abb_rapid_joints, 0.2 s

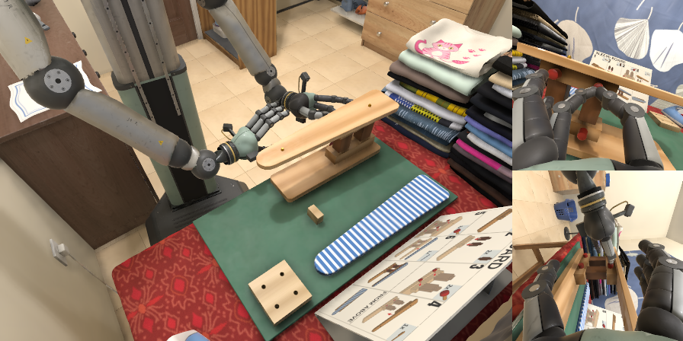R joints 29 -4 -110 41 14 47 40, 275 271 121, -18 98 -5, -1 5 100, 119, tips 0 -69 145, 23 67 147, 0 67 147, -23 67 147. L joints -28 -2 26 66 -14 65 104, 320 414 148, 93 27 23, 21 -95 24, 0, tips 0 4 144, 23 -78 145, 0 -7 146, -23 -78 145. Torso joints 941. Camera 868 -22 730, -61 22 -76, 41 91 -6
T_ROB_R: MoveAbsJ [29.1,-4.0,-110.2,40.8,14.4,46.7,40.2], vmax, fine, tool0;
T_ROB_R: g_MoveTo 118.6;
T_ROB_R: Set_thumb [0.0,-69.1,145.2];
T_ROB_R: Set_index [23.0,67.4,146.5];
T_ROB_R: Set_middle [0.0,67.1,146.6];
T_ROB_R: Set_ring [-23.0,67.1,146.7];
T_ROB_L: MoveAbsJ [-28.1,-2.5,26.5,66.2,-13.7,64.7,103.9], vmax, fine, tool0;
T_ROB_L: g_MoveTo 0.0;
T_ROB_L: Set_thumb [0.0,4.4,144.0];
T_ROB_L: Set_index [23.0,-77.9,144.9];
T_ROB_L: Set_middle [0.0,-6.5,146.2];
T_ROB_L: Set_ring [-23.0,-77.8,145.0];
Set_torso [941.0];

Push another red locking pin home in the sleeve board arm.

T_ROB_R: g_MoveTo 119.1;
T_ROB_R: Set_thumb [0.0,-69.4,144.6];
T_ROB_R: Set_index [23.0,67.1,146.2];
T_ROB_R: Set_middle [0.0,67.2,146.3];
T_ROB_R: Set_ring [-23.0,67.2,146.4];
T_ROB_L: MoveAbsJ [-28.3,-2.5,26.6,66.2,-13.7,64.8,103.9], vmax, fine, tool0;
T_ROB_L: Set_thumb [0.0,-11.5,134.0];
T_ROB_L: Set_index [23.0,-79.9,143.9];
T_ROB_L: Set_middle [0.0,20.5,129.2];
T_ROB_L: Set_ring [-23.0,-79.8,144.0];
